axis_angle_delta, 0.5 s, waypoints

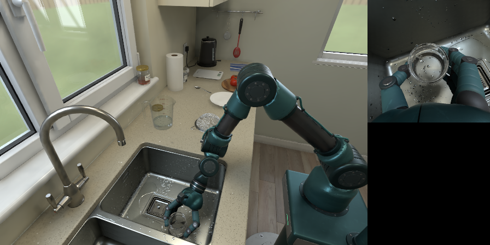R 547 291 779, 26 68 -68, 93 -35 0, 66, tips 0 -44 144, 35 27 147, 12 40 147, -12 41 147, -35 36 147. Camera 402 654 1519, 26 -78 -57, -95 -32 0

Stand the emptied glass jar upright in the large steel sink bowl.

position: 0.0 0.0 -1.2; rotation: -0.42 -0.45 -0.79 0.1; gripper: 5.1; thumb: 0.0 3.4 -0.8; index: 0.0 -1.4 -0.3; middle: 0.0 -1.5 -0.2; ring: 0.0 -1.4 -0.1; little: 0.0 -1.5 -0.2
